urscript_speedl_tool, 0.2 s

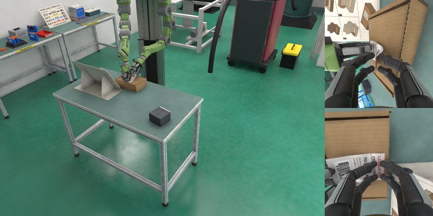R -351 1092 1998, -1 100 -2, -55 -2 -83, 5, tips 18 -11 147, 18 10 147, -18 10 147, -18 -10 147. L -293 1073 2079, -46 56 -69, 31 83 46, 8, tips 18 7 147, 18 -17 147, -18 -18 147, -18 5 146. Base. Camera 1182, -2 58 82, 100 3 0

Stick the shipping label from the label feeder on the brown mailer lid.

speedl(in_tool([0.000, 0.000, 0.000, 0.00, 0.00, 0.00]), a=5) # right
rq_move(240) # right
set_thumb([0.000, 0.000, 0.000]) # right
set_index([0.000, 0.000, 0.000]) # right
set_middle([0.000, 0.000, 0.000]) # right
set_ring([0.000, 0.000, 0.000]) # right
speedl(in_tool([0.002, 0.005, -0.004, 0.00, 0.00, 0.00]), a=5) # left
rq_move(242) # left
set_thumb([0.000, 0.000, 0.000]) # left
set_index([0.000, 0.000, 0.000]) # left
set_middle([0.000, 0.000, 0.000]) # left
set_ring([0.000, 0.000, 0.000]) # left
set_base([0.000, 0.000, 0.00])
